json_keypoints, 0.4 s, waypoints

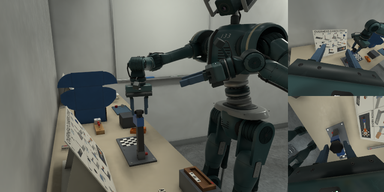R 518 10 234, 0 0 -100, 99 -16 0, 47. L 442 286 403, 81 -50 -30, -53 -85 0, 65. Base. Camera 802 963 526, -30 -93 -22, -95 31 -3
{"right": {"points": [518.2, 10.4, 354.4, 485.1, 15.7, 234.4, 551.1, 5.3, 234.4]}, "left": {"points": [345.1, 346.5, 439.0, 419.5, 249.9, 402.4, 464.7, 321.9, 402.8]}, "base": [0.0, 0.0, 0.000]}

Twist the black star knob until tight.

{"right": {"points": [518.1, 10.6, 354.4, 488.2, -4.4, 234.5, 547.8, 25.7, 234.4]}, "base": [0.0, -0.3, 0.000]}
